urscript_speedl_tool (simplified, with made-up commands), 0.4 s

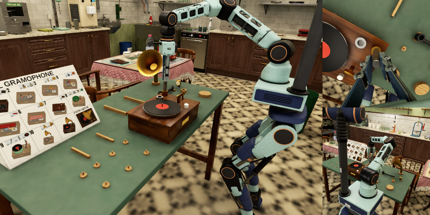R 32 332 1092, -1 100 1, -20 -1 98, 19. Base. Camera 530, 1 42 91, 100 -3 0

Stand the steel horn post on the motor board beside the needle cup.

speedl(in_tool([0.000, -0.001, 0.012, 0.00, 0.00, 0.00]), a=5)
rq_move(235)
set_base([0.000, 0.000, 0.000])
